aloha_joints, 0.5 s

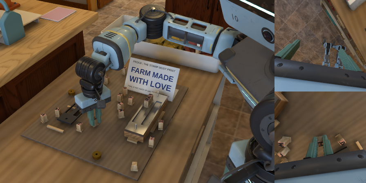R joints 134 46 -109 89 -83 78 -74, 580 -295 36, 0 0 -100, 91 42 0, 15. L joints 161 59 -86 108 121 -115 57, 414 307 329, 0 0 -100, 0 -100 0, 110. Torso joints 278. Base. Camera 630 496 737, -20 -78 -59, -97 23 2
[2.808, 1.023, -1.509, 1.884, 2.105, -2.014, 0.995, 1.00, 2.345, 0.807, -1.903, 1.561, -1.453, 1.357, -1.285, 0.14, 0.278, 0.000, 0.000, 0.000]

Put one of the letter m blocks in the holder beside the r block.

[2.809, 1.024, -1.508, 1.886, 2.106, -2.014, 0.997, 1.00, 2.426, 0.898, -1.896, 1.739, -1.455, 1.415, -0.975, 0.08, 0.278, 0.000, 0.000, 0.000]
